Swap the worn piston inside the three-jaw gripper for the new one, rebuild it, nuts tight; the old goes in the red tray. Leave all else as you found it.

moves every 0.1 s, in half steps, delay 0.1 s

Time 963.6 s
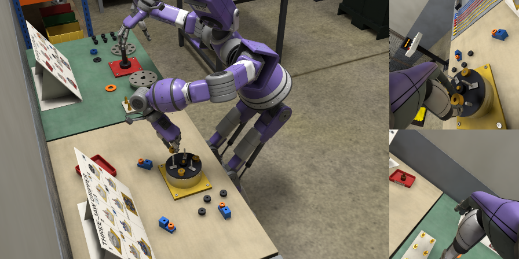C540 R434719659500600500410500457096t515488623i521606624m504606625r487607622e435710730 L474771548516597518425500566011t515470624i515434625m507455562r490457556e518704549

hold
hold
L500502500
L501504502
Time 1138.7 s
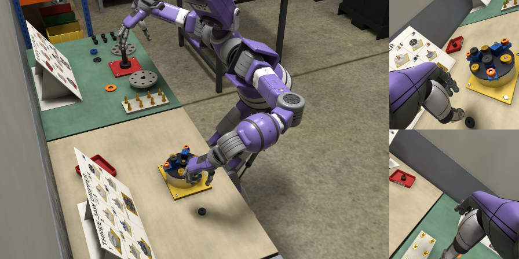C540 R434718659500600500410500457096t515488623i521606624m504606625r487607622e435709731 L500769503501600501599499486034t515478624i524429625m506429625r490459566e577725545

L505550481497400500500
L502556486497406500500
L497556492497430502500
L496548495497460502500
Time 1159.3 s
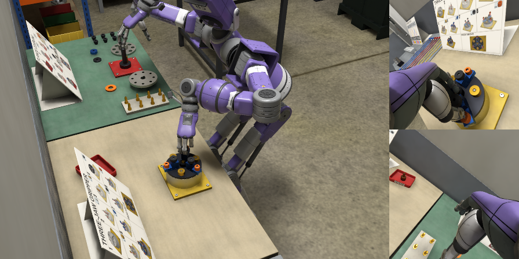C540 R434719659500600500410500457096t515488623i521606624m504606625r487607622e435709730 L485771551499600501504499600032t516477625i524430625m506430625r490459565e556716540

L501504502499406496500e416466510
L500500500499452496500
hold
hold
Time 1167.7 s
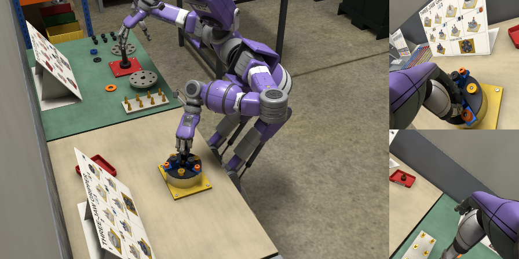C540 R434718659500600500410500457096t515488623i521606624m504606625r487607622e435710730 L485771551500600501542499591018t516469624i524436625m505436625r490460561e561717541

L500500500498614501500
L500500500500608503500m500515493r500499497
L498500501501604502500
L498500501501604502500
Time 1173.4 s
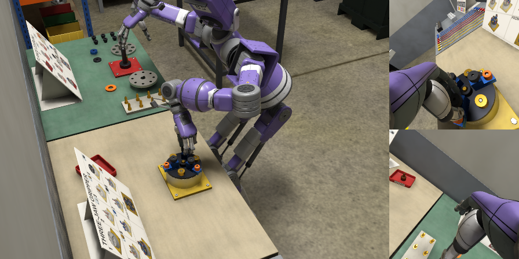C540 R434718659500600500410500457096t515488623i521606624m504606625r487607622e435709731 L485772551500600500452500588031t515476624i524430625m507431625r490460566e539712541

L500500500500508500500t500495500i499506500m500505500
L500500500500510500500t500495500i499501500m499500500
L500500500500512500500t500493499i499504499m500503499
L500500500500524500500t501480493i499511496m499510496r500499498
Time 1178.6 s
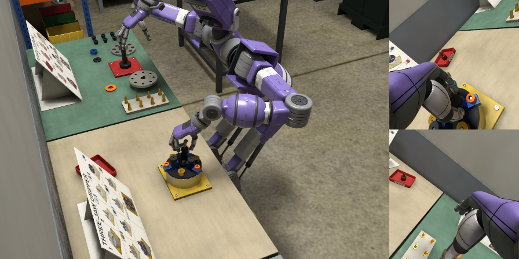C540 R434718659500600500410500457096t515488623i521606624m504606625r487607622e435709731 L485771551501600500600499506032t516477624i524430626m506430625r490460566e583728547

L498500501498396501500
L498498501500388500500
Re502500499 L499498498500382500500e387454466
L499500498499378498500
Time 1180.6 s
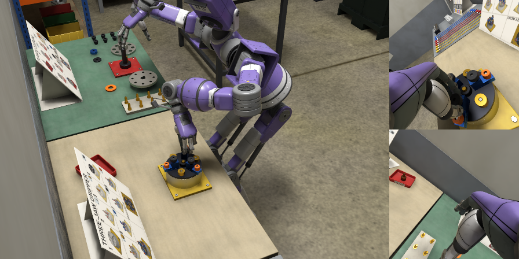C540 R434718659500600500410500457096t515488623i521606624m504606625r487607622e435709730 L485772551500600500457500590022t515472625i524436626m506435626r490460566e539711541

L500500500500564500500t503469486i497518493m500516492
L502500499501596502500t502475490i498514495m500513494r500500497e592520494
L502500499501614502500t502474490i498514495r500500497
L500500500501616502500t503470488i497516494m499514494
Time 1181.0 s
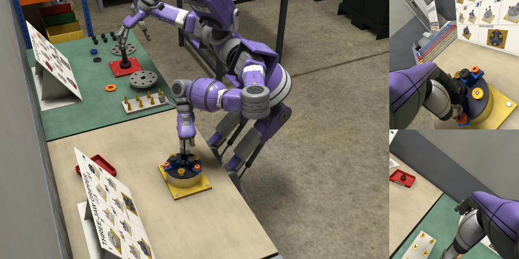C540 R434719659500600500410500457096t515488623i521606624m504606625r487607622e435709730 L485772551500600500496500600019t516470624i524437625m506437624r490460563e549713540

L500500500500614500500t503467485i496518493m499516493r500500497
L500500500500614500500t504465484i496519493r500499497
L500500500500610503500
L500500500501604502500r500499497
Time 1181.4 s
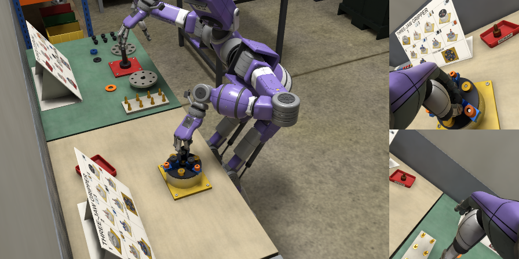C540 R434719659500600500410500457096t515488623i521606624m504606625r487607622e435709731 L485772551501600500571499571018t516470624i523436625m506437624r490459559e574724543

L500500500501604502500r500499498
L500500500501602502500
L500500500501602502500
L500500500500602500500
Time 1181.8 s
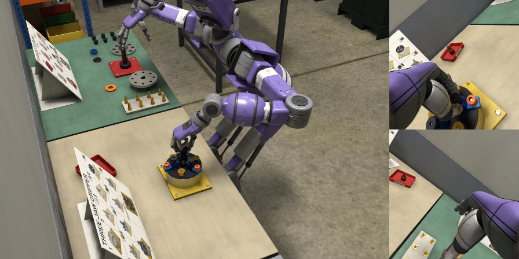C540 R434718659500600500410500457096t515488623i521606624m504606625r487607622e435709731 L485772551501600500600499505018t516469624i523436625m505437625r490458556e583728547

L500500503500606500500
L500500503500612500500
Re502500499 L500500503501606502500t502465484i498520492r500499499e420466476
L500500503500596500500
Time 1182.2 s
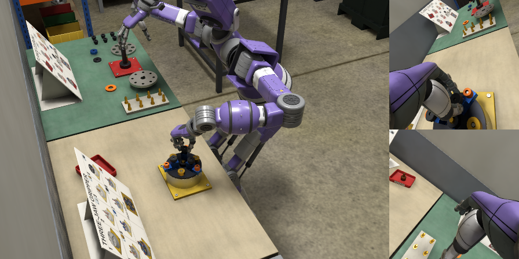C540 R434718659500600500410500457096t515488623i521606624m504606625r487607622e435709731 L485772550500600500577500436018t517470624i523436625m505438624r490458556e574724543

L502500503500586500500
L501500504499580498500t499465483
L502500503499568498500
L500500500500500500500
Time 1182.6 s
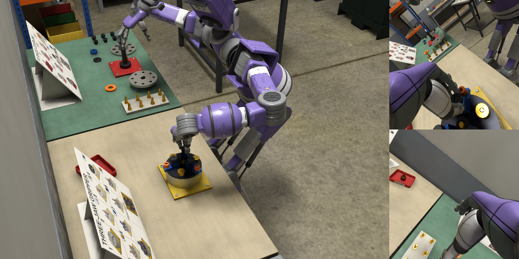C540 R434719659500600500410500457096t515488623i521606624m504606625r487607622e435709731 L485772550499600500525500403017t520470624i524436625m505439624r490457556e558719540

Lt495465483m500512494
hold
Lt496465484m500514494
hold
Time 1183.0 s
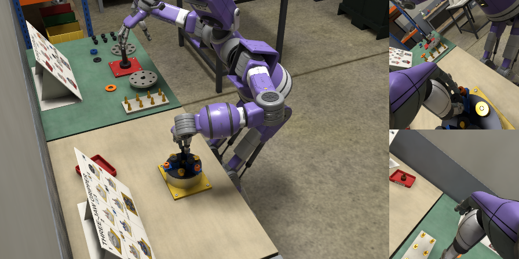C540 R434718659500600500410500457096t515488623i521606624m504606625r487607622e435709731 L485772550499600500525501403017t519469624i524436625m505438624r490457556e558719540

hold
L501500502t498467485i497519493
Lt497483494i498509497m500507497
Lt500501500i499500500m500501500
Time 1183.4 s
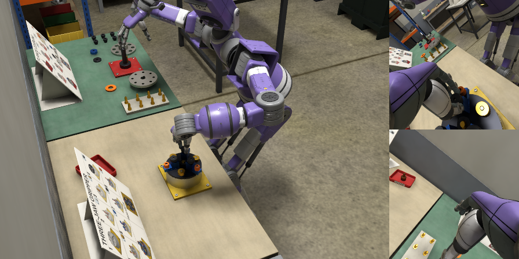C540 R434718659500600500410500457096t515488623i521606624m504606625r487607622e435709731 L485772550499600500525501403017t518469624i525436625m505438625r490457556e558719540

L498498501i500499500m500499500
L498494501t500501500i500498500m500498500
L500478500t499501500i500498500m500497500
L502460499499498498500t499502500i500497500m500497500
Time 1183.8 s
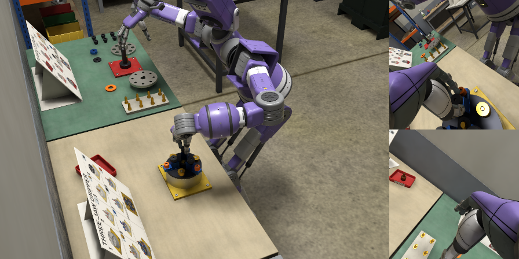C540 R434719659500600500410500457096t515488623i521606624m504606625r487607622e435709731 L485771550499600500525501403022t519473624i524435625m505436625r490457556e558719540

L509438493499486498500t498508500i500492500m501491500r500502504
L523422484500472500500t497513500i500487500m501486500r500501505
L554424465500454500500t497512500m501487500r500501506
L582438446500440500500r500501506
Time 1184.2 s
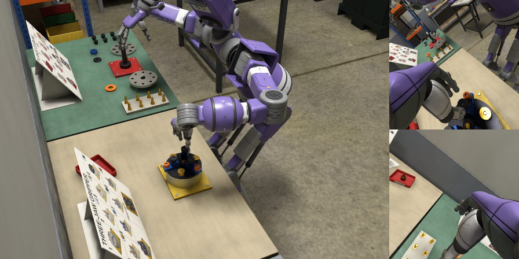C540 R434719659500600500410500457096t515488623i521606624m504606625r487607622e435709731 L487760549500600500534500406038t517480624i524426626m505427625r490458559e562718541

L601464434500432500500
L604482431502432499500r500501504
L602492433502436499500
L596498437502444499500
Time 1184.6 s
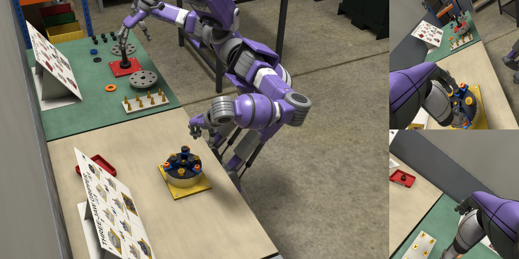C540 R434718659500600500410500457096t515488623i521606624m504606625r487607622e435709731 L506751537499600500572500430052t515487624i524420625m506420625r490459565e583726547

L579500451499458498500
L558502464499474498500
L531500481499488498500
L509500493
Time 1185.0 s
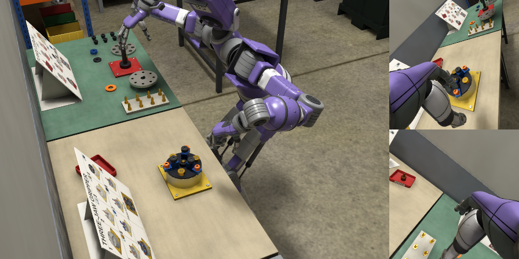C540 R434718659500600500410500457096t515488623i521606624m504606625r487607622e435709731 L522751526499600500590501456052t515487624i524420625m506420625r490460566e594733554

hold
hold
hold
hold
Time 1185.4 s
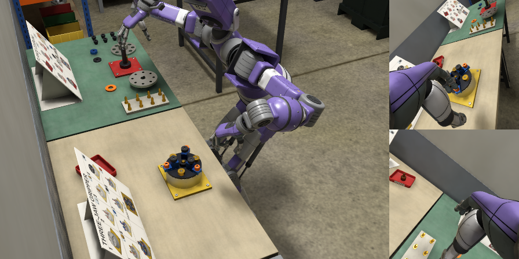C540 R434719659500600500410500457096t515488623i521606624m504606625r487607622e435709731 L524751525500600500591500458052t515487624i524420625m506420625r490460566e594733554

hold
hold
hold
hold
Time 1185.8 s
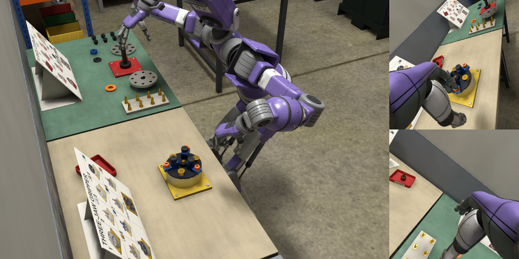C540 R434718659500600500410500457096t515488623i521606624m504606625r487607622e435709731 L524751525500600500590500457052t515487624i524420625m506420625r490460566e594733554

hold
hold
hold
hold
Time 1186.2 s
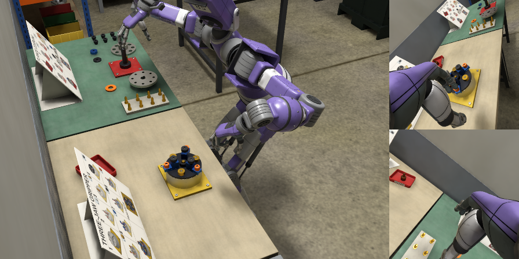C540 R434718659500600500410500457096t515488623i521606624m504606625r487607622e435709731 L524751525500600500590500457052t515487624i524420625m506420625r490460566e594733554

done
